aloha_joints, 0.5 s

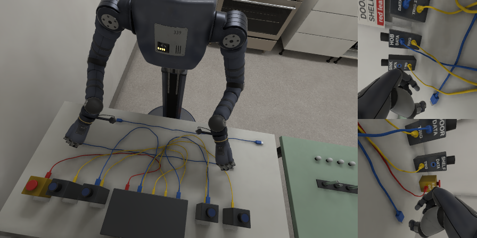R joints -6 32 -12 116 -15 -73 8, 458 -391 60, 4 -64 -77, 100 7 -1, 14, tips 15 27 125, 15 68 126, 7 43 74, -10 40 66, -21 39 60. L joints -7 23 -12 118 -21 -73 1, 454 340 61, 8 63 -77, -99 13 0, 14, tips 16 -26 125, 15 -68 125, 6 -44 74, -10 -40 66, -21 -39 60. Torso joints 816. Base. Camera 698 86 850, -49 -1 -87, -14 99 7
[-0.128, 0.400, -0.218, 2.066, -0.365, -1.278, 0.021, 0.15, 0.016, -0.026, 0.125, 0.015, -0.068, 0.125, 0.006, -0.044, 0.074, -0.010, -0.040, 0.066, -0.021, -0.039, 0.060, -0.110, 0.558, -0.201, 2.018, -0.258, -1.274, 0.133, 0.14, 0.015, 0.027, 0.125, 0.015, 0.068, 0.126, 0.007, 0.043, 0.074, -0.010, 0.040, 0.066, -0.021, 0.039, 0.060, 0.816, 0.000, 0.000, 0.000]

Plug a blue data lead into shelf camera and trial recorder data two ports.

[-0.152, 0.383, -0.199, 1.994, -0.420, -1.225, 0.086, 0.15, 0.015, -0.026, 0.125, 0.015, -0.068, 0.125, 0.006, -0.044, 0.074, -0.010, -0.040, 0.065, -0.021, -0.039, 0.059, -0.125, 0.520, -0.202, 1.949, -0.330, -1.246, 0.194, 0.15, 0.015, 0.027, 0.125, 0.015, 0.068, 0.125, 0.007, 0.043, 0.074, -0.010, 0.040, 0.066, -0.021, 0.039, 0.060, 0.816, 0.000, 0.000, 0.000]
